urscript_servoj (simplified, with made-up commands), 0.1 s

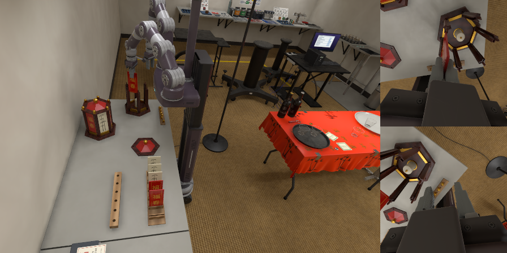R joints 68 6 36 123 0 15 -23, 155 -427 335, 0 0 -100, -71 -70 0, 40. L joints -61 44 12 77 0 46 39, 292 -238 346, 0 0 -100, -38 -93 0, 8. Torso joints 915. Base. Camera 240 1241 1105, -22 -74 -63, -97 19 13
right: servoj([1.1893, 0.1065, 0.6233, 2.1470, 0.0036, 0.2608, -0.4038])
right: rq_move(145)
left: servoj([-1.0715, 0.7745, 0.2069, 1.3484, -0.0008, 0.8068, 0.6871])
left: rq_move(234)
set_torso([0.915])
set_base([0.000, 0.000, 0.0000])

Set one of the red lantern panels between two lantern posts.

right: servoj([1.1891, 0.1074, 0.6230, 2.1460, 0.0035, 0.2614, -0.4036])
left: servoj([-1.0711, 0.7918, 0.2144, 1.3424, -0.0008, 0.7880, 0.6869])
left: rq_move(255)
